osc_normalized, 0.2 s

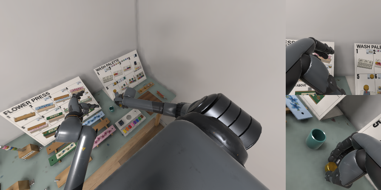R 568 -175 826, 1 0 -100, 91 41 1, 19, tips 17 29 123, 25 64 125, 6 65 124, -13 40 63. L 549 -7 1073, 42 -64 -65, -91 -29 -30, 96, tips 17 13 122, 29 -106 123, 6 -107 125, -18 -107 121. Base. Camera 109 -47 1534, 47 -38 -79, -62 -78 0

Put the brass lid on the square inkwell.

[-0.016, 0.005, 0.116, 0.000, 0.000, 0.097, 0.90, 0.000, 0.000, 0.000, 0.000, 0.000, 0.000, 0.000, 0.000, 0.000, 0.000, 0.000, 0.000, 0.000, 0.000, 0.000, 0.000, 0.000, 0.000, -1.00, 0.000, 0.000, 0.000, 0.000, 0.000, 0.000, 0.000, 0.000, 0.000, 0.000, 0.000, 0.000, 0.000, 0.000, 0.000]
